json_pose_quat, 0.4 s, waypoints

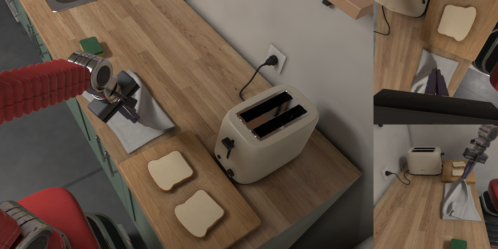R 410 171 103, 36 8 -93, -91 -21 -37, 3. Camera 180 -397 891, 36 48 -80, 84 -54 5
{"arm": {"position": [0.410, 0.171, 0.103], "rotation": [0.148, -0.768, 0.613, -0.117], "gripper": 0.003}}

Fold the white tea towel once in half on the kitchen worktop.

{"arm": {"position": [0.395, 0.145, 0.054], "rotation": [0.148, -0.842, 0.511, -0.092], "gripper": 0.000}}
